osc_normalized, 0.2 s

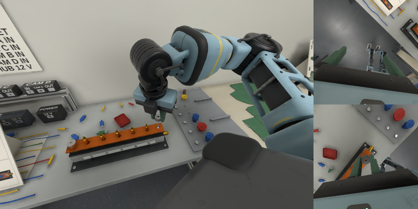R 409 -243 144, 9 -19 -98, -89 -46 1, 23. L 399 291 291, 0 0 -100, 0 -100 0, 110. Base. Head -40 40. Camera 190 -54 440, 59 -49 -64, -64 -77 0

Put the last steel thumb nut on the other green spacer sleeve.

[-0.006, 0.007, -0.054, 0.000, 0.000, 0.000, 0.77, 0.000, 0.000, 0.000, 0.000, 0.000, 0.000, -1.00, 0.000, 0.000, 0.000, 0.000, 0.000]
